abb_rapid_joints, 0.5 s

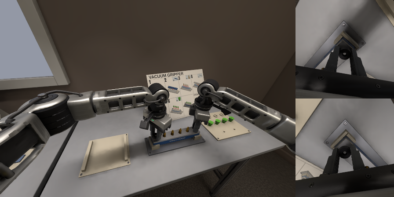R joints 62 52 -54 101 -105 105 155, 450 -281 69, 0 -1 -100, -91 42 0, 26. L joints 88 0 -90 79 -92 90 -153, 423 -78 71, 0 -1 -100, 79 61 0, 25. Torso joints 396. Base. Camera 130 -10 434, 86 -10 -50, -11 -99 0
T_ROB_R: MoveAbsJ [61.7,52.4,-54.1,100.6,-104.9,105.4,155.5], vmax, fine, tool0;
T_ROB_R: g_MoveTo 25.9;
T_ROB_L: MoveAbsJ [88.3,-0.1,-89.6,78.7,-91.8,89.7,-153.4], vmax, fine, tool0;
T_ROB_L: g_MoveTo 25.1;
Set_torso [395.7];
Set_base [0.0,0.0,0.0];

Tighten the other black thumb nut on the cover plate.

T_ROB_R: MoveAbsJ [61.3,52.2,-53.5,100.6,-105.2,105.8,164.6], vmax, fine, tool0;
T_ROB_R: g_MoveTo 33.1;
T_ROB_L: MoveAbsJ [88.3,-0.3,-89.7,78.4,-91.5,89.8,-163.2], vmax, fine, tool0;
T_ROB_L: g_MoveTo 40.1;
